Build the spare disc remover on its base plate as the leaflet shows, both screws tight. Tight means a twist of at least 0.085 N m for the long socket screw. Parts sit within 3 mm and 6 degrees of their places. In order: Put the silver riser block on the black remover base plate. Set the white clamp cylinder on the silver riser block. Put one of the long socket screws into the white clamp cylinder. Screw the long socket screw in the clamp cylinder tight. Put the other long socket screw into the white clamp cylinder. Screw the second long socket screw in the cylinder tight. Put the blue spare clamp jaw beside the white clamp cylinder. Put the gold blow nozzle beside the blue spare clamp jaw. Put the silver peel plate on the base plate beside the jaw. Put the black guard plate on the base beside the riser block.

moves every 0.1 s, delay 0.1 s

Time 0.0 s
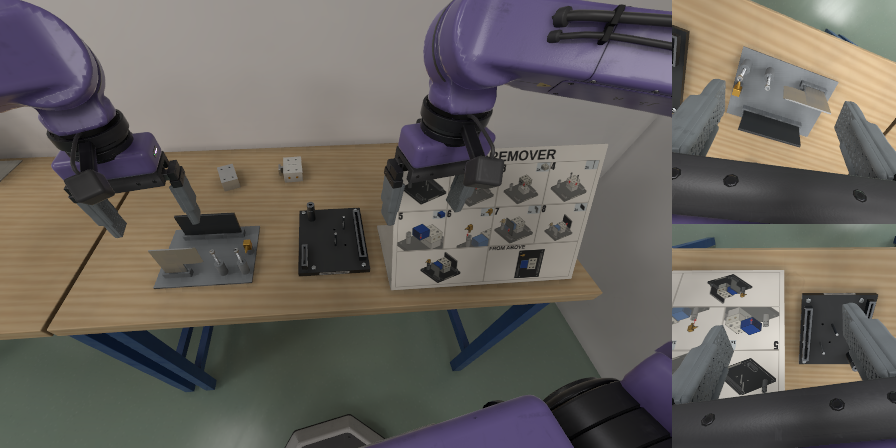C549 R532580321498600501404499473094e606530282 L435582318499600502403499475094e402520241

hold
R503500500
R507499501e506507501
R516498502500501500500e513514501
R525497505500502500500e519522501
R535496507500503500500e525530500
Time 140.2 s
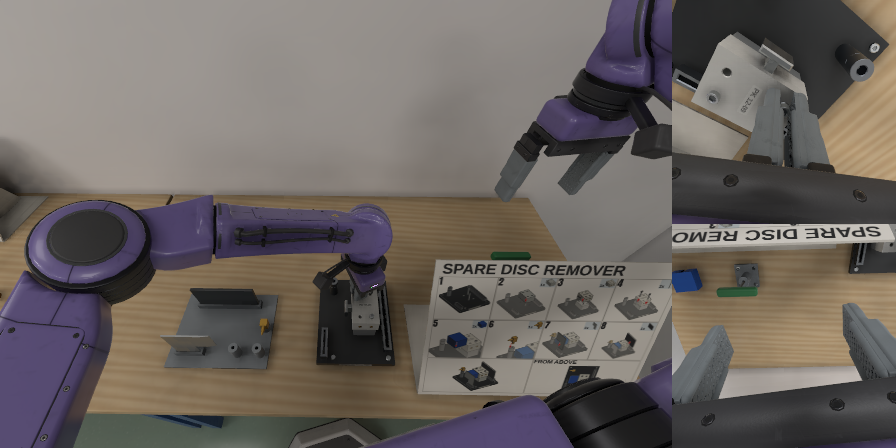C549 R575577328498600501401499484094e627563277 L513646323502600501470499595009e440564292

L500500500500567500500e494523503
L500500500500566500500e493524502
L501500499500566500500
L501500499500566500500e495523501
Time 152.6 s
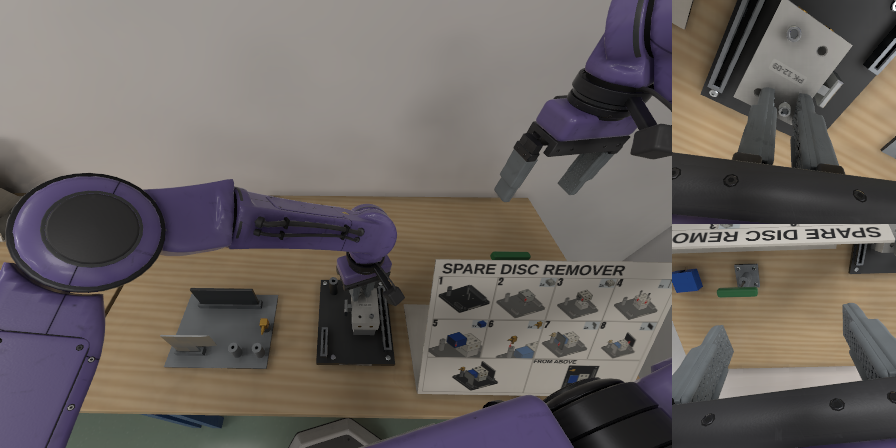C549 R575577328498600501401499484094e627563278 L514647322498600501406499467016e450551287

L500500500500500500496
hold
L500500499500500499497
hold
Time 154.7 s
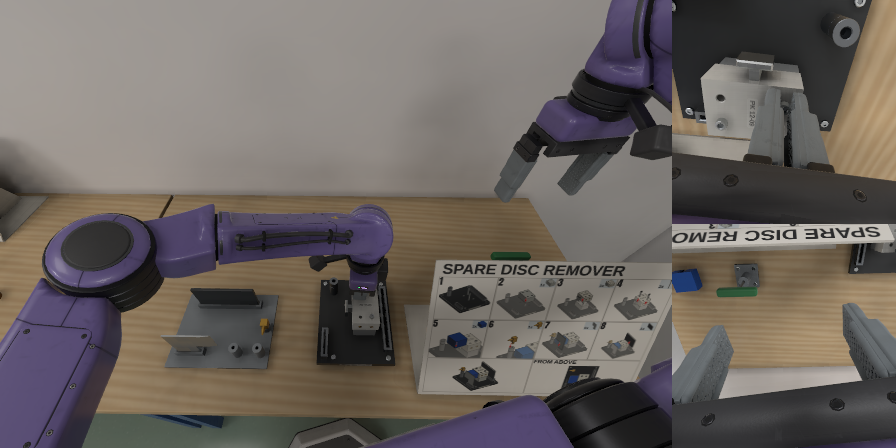C549 R575577328498600501401499484094e627563278 L514647324502600500528499596009e439572293

L501500500500568500500
L500500500500568500500e495523500
L500500500500568499500
L500500500500568499500e495524499
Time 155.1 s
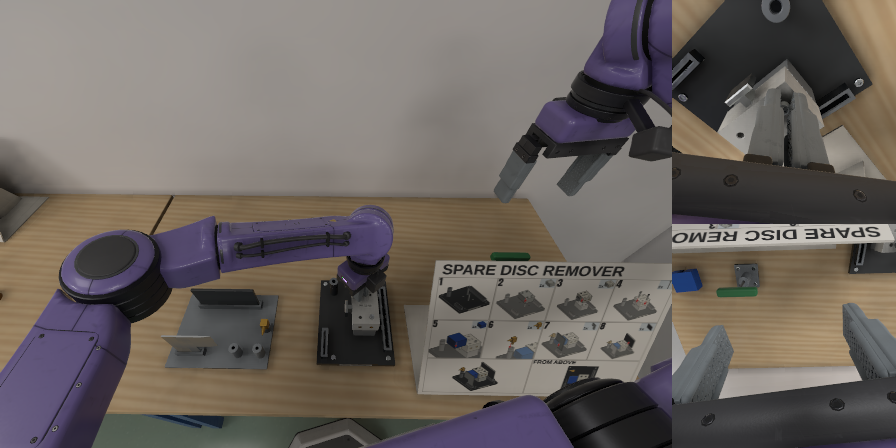C549 R575577328498600501401499484094e627563278 L515646323501600499588500547009e437579293

L501500500500568500500
L500499500500568500500e499521498
L500499500500568500500
L500499500500568500500e498521497
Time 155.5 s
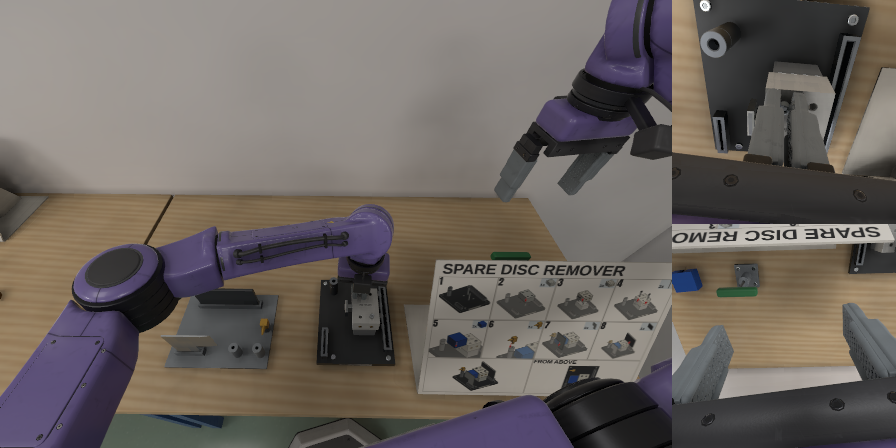C549 R575577328498600501401499484094e627563278 L515647323500600498598500479009e437585293

L501499500500568500500
L501499500500568499500e501520497
L501499500500565499500
L501499500500546499500
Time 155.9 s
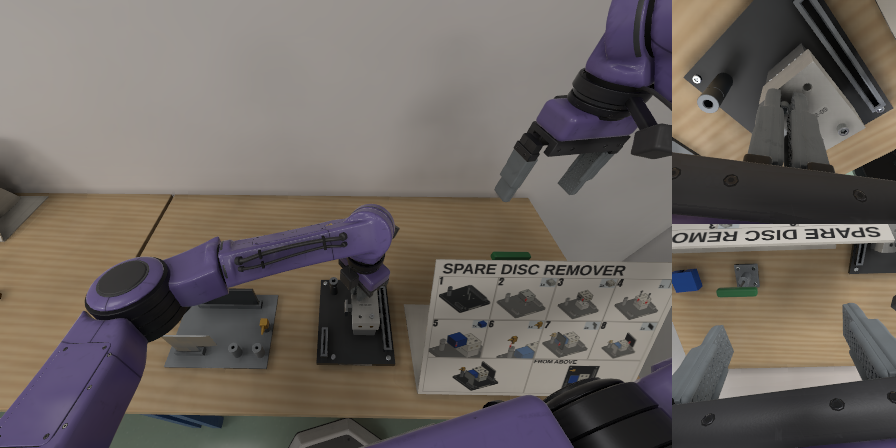C549 R575576328498600501401499484094e627563278 L515646323499600498545499411009e437592291

L501499500500524500500
hold
L501499500500501500500
hold
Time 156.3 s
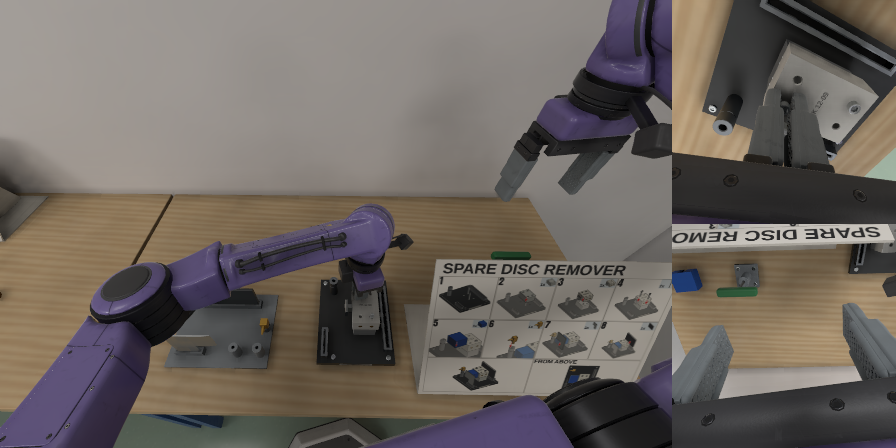C549 R575576328498600501401499484094e627563278 L515646322498600499525499403009e437593291

hold
L501499500500499500509
hold
hold
hold
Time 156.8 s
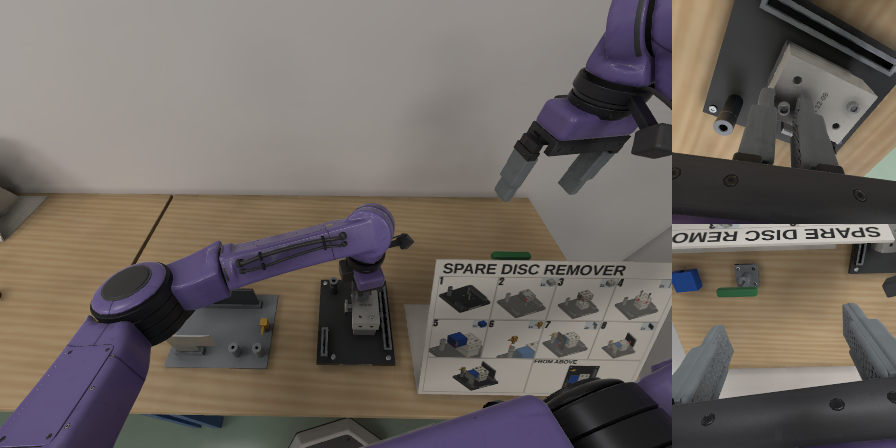C549 R575576328498600501401499484094e627563278 L515646323498600499525499403018e437593291

hold
L500500499500494500500e499502499
L500500499500486500500
L500500499500468500500
L500500499500451500500e498488502
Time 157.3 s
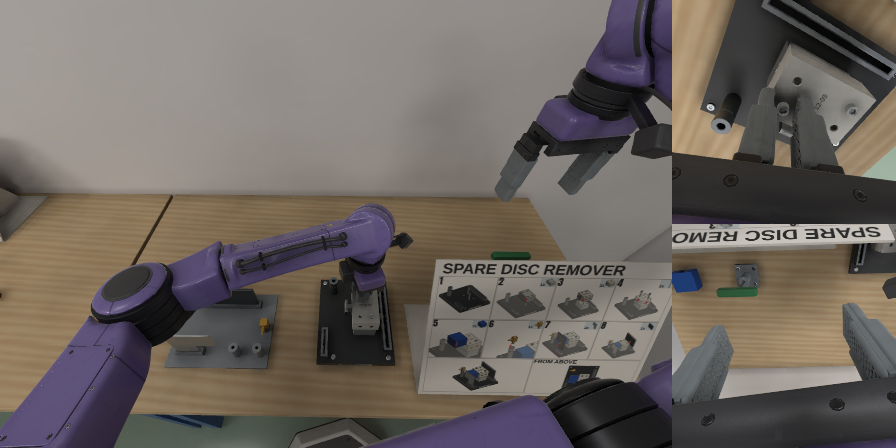C549 R575576328498600501401499484094e627563278 L515646322498600499531499405018e437593291

L500500500500439500500
L500500499500435500500e498484502
L500499500500434500500e499483502
L500499500500433500500
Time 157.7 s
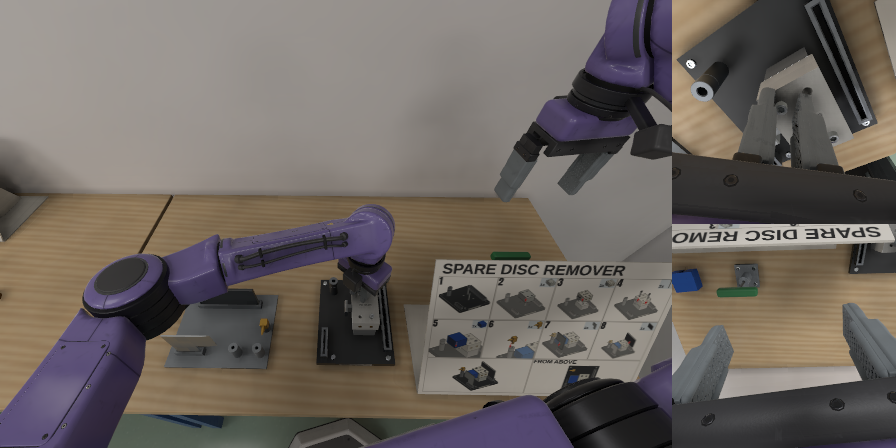C549 R575577328498600501401499484094e627563278 L515647323499600498581499441018e437588292

L499499501500433500500e501483502
L500500500500433500500
L500500500500434500500e501481501
L500500500500434500500e503480501
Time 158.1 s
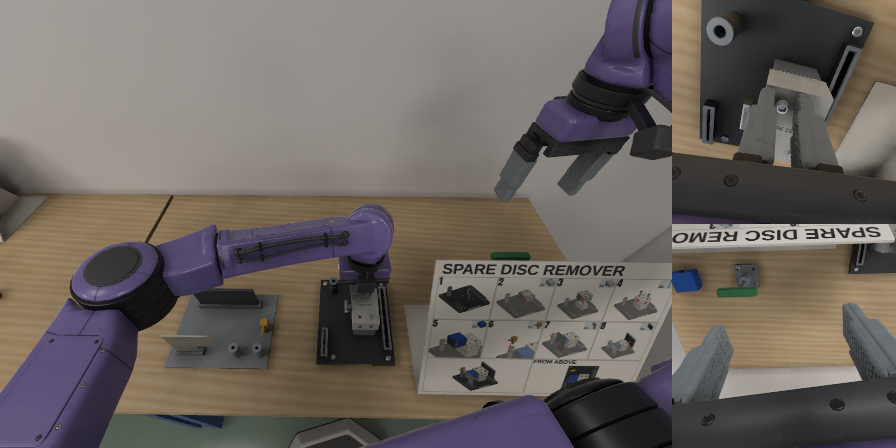C549 R575577328498600501401499484094e627563278 L515647323501600498597499525018e437581293

L500500500500434500500
L500499499500433500500e505479500
L499500499500433500500
L500499499500433500500e506481499
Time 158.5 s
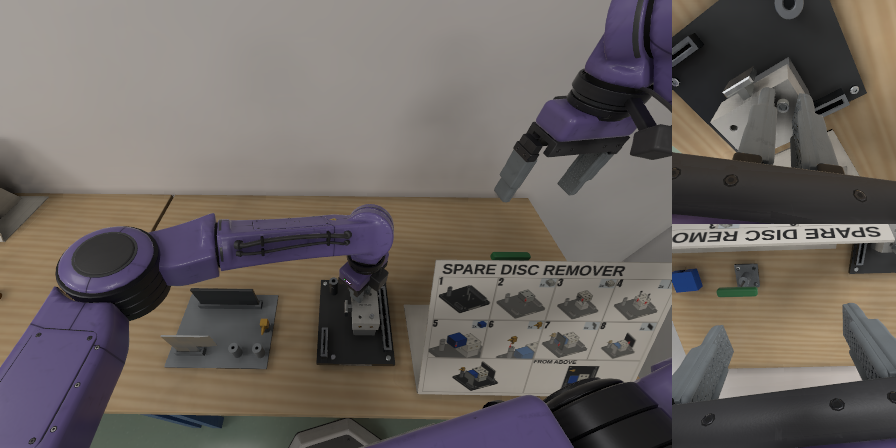C549 R575577328498600501401499484094e627563278 L515647323502600500560499580018e438575293

L500500500500434500500
L500500500500434500500e508481498
L500500500500434500500
L500499500500433500500e508479496
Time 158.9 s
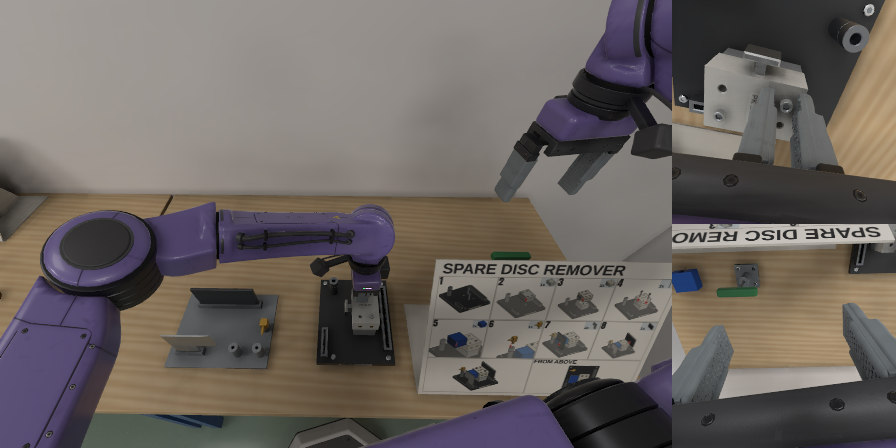C549 R575576328498600501401499484094e627563278 L514647323502600501486499599018e440568292

L501499500500433500500
L500499500500433500500e511480495
L500500500500434500500
L499500499500434499500
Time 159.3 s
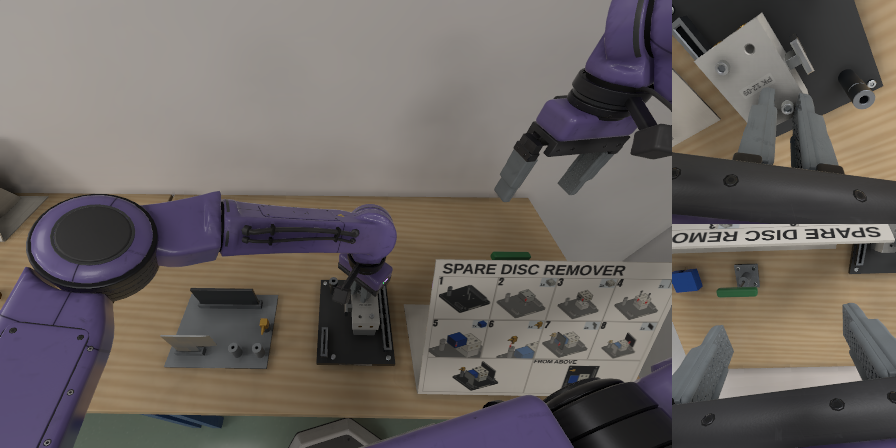C549 R575577328498600501401499484094e627563278 L514646323500600502414499552018e445559290

L499500499500434499500e513478492
L499499500500437499500
L499499500500455500500
L500499500500476500500
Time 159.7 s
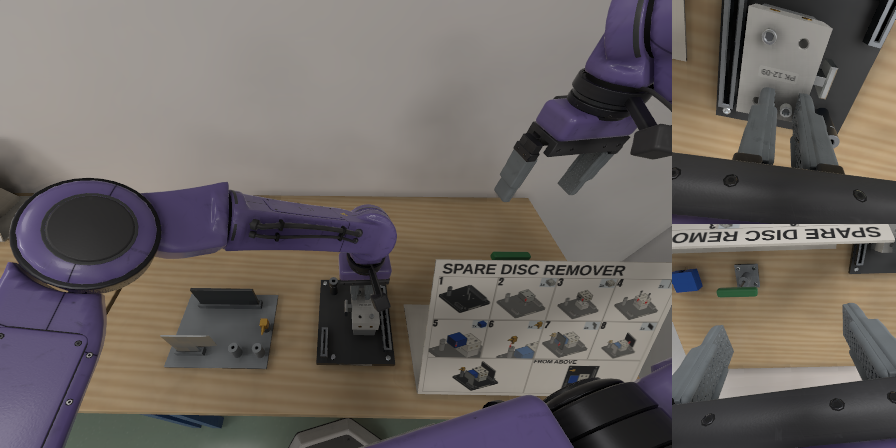C549 R575577328498600501401499484094e627563278 L514646322499600502402499479018e449551288

L500500500
L500500500500499500496
hold
L499500500500501500496
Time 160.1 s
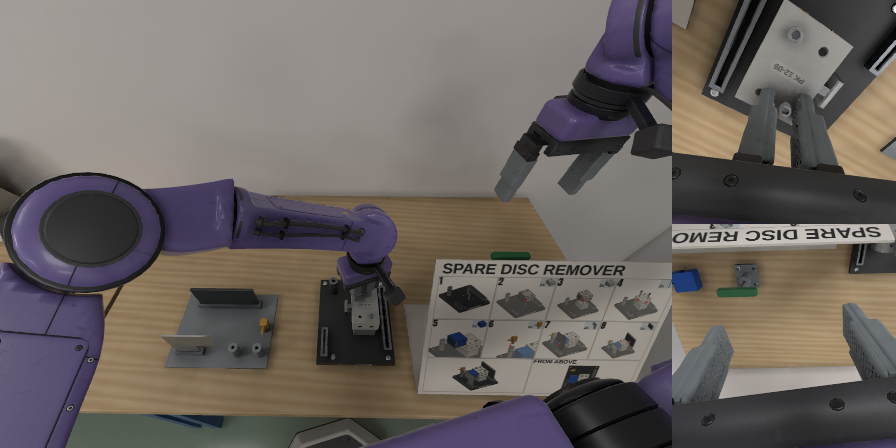C549 R575577328498600501401499484094e627563278 L514646322499600502406499466014e450551287

hold
L500500500500500500497
hold
L501500500
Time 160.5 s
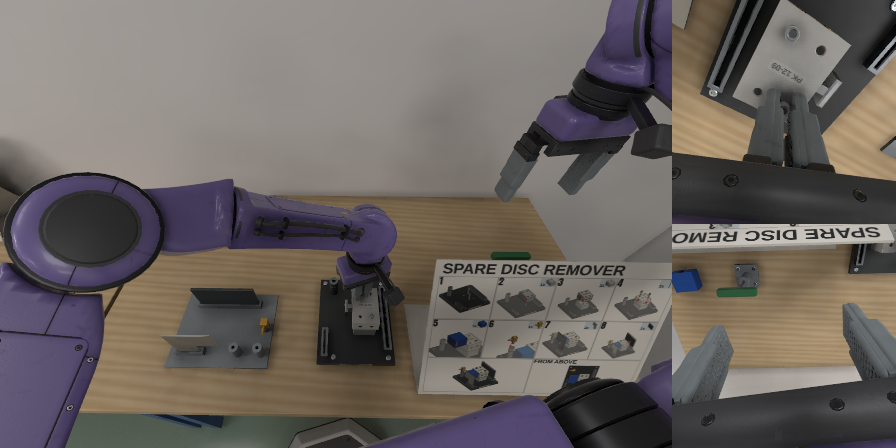C549 R575576328498600501401499484094e627563278 L514646322498600502406499467009e450551287

hold
hold
L501500500500522500500e492510505
L501500499500545500500
L501500500499563499500
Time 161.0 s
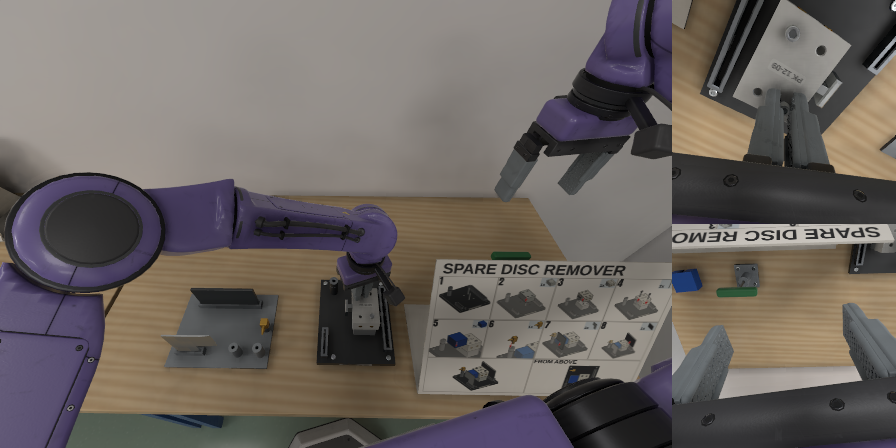C549 R575576328498600501401499484094e627563278 L514646322498600502403499477009e448553288

L501500500499568499500e483524509
L501500500499569499500
L501500500500569500500e485526507
L501500500500569499500
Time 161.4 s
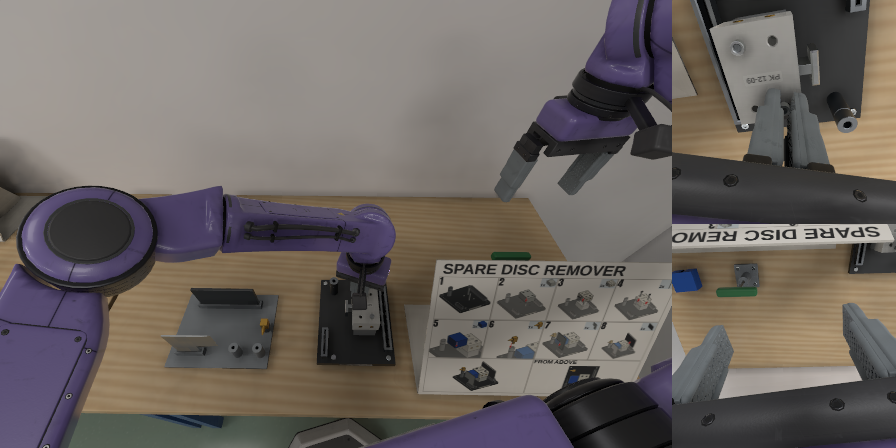C549 R575577328498600501401499484094e627563278 L514646323500600502415499552009e443561291

L501500500500569499500e488524505
L502500500500569499500e488525504
L502500499500569500500
L502500499500568500500e493526503
